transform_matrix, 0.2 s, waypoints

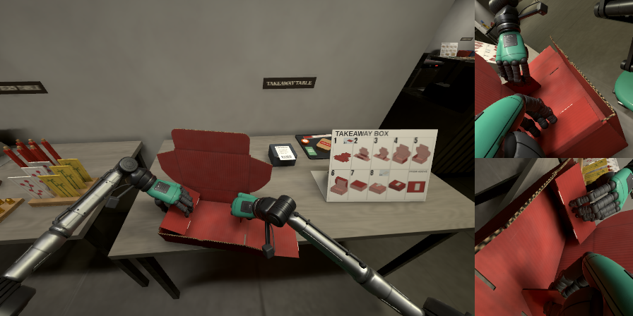R 463 -64 829, 51 -13 -85, 28 96 2, 0, tips 15 42 123, 20 54 126, 1 52 125, -12 49 122, -28 49 109. L 470 174 847, 1 -9 -100, 23 97 -8, 56, tips 15 -17 124, 21 -87 125, 5 -89 123, -12 -83 121, -27 -82 109. Base. Head -5 35. Camera 111 -9 1368, 78 -7 -63, -9 -100 0
right matrix: -0.815 0.280 0.507 0.463 0.248 0.960 -0.131 -0.064 -0.523 0.019 -0.852 0.829; gripper: 0.000; thumb: 0.015 0.042 0.123; index: 0.020 0.054 0.126; middle: 0.001 0.052 0.125; ring: -0.012 0.049 0.122; little: -0.028 0.049 0.109
left matrix: -0.974 0.226 0.007 0.470 0.224 0.971 -0.086 0.174 -0.027 -0.082 -0.996 0.847; gripper: 0.056; thumb: 0.015 -0.017 0.124; index: 0.021 -0.087 0.125; middle: 0.005 -0.089 0.123; ring: -0.012 -0.083 0.121; little: -0.027 -0.082 0.109
base: 0.000 0.000 0.000
head: -0.086 0.612

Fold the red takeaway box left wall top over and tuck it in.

right matrix: -0.821 0.282 0.496 0.465 0.248 0.959 -0.135 -0.064 -0.514 0.012 -0.858 0.823; thumb: 0.021 0.080 0.100; index: 0.019 0.030 0.113; middle: 0.004 0.041 0.119; ring: -0.011 0.043 0.119; little: -0.027 0.048 0.109
left matrix: -0.975 0.220 -0.004 0.472 0.220 0.974 -0.051 0.179 -0.008 -0.051 -0.999 0.831; gripper: 0.041; thumb: 0.015 -0.018 0.124; index: 0.021 -0.081 0.125; middle: 0.004 -0.083 0.125; ring: -0.012 -0.082 0.121; little: -0.027 -0.083 0.109
